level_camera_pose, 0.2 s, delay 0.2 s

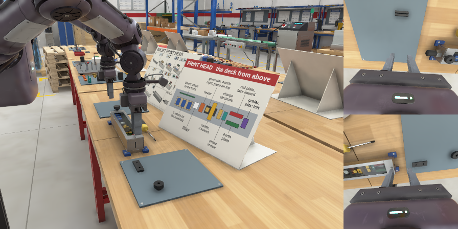R -111 329 791, -1 100 1, 32 1 -95, 38. L -283 342 1224, 0 100 0, 36 0 -93, 36. Base. Camera 1329, 0 34 94, 100 0 0
R472582448499600501532501405038 L429586556500600500536500407036 B500500500

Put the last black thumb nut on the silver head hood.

R482586424499600500565500424038 L429585556
